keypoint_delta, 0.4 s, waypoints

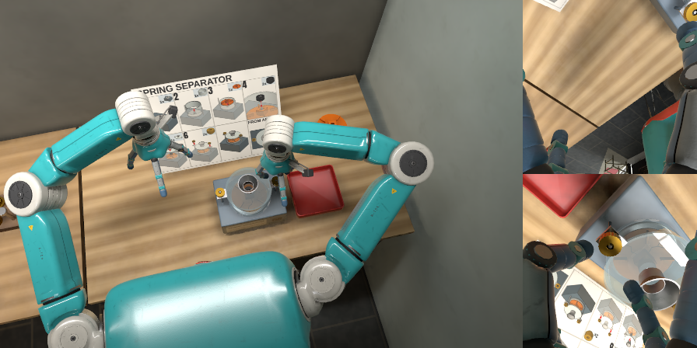R 33 1035 457, 0 100 0, -98 0 -21, 41, tips 0 -28 123, 91 0 113, 0 27 123, -91 0 113. L -258 933 449, 0 100 0, 98 0 21, 126, tips 0 73 123, 96 0 109, 0 -73 123, -96 0 109. Base. Camera 1246, -1 92 40, 100 1 0

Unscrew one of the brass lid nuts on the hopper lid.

R500511500504499501495499499t500500500i503500497m500501500r497500497 L500500500500500500500500500t500500500i500500500r500500500 B500500500
